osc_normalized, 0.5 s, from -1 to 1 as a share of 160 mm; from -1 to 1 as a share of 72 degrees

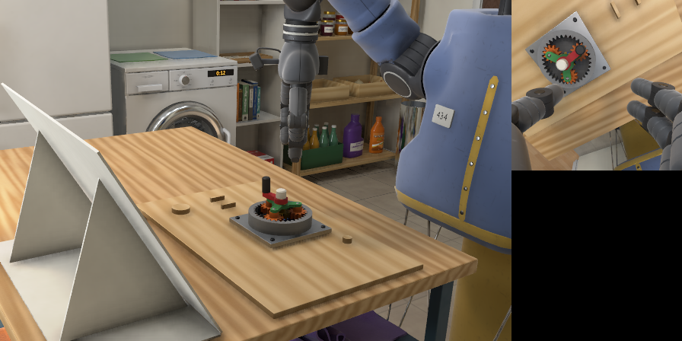R 587 1 152, 0 0 -100, -54 -84 0, 80, tips 0 -52 177, 15 50 178, -15 50 178. Camera 1212 891 450, -50 -81 -31, -86 51 3

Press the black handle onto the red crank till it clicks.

[-0.054, -0.005, 0.005, 0.000, 0.000, 0.000, -0.05, 0.000, 0.000, 0.000, 0.000, 0.000, 0.000, 0.000, 0.000, 0.000]
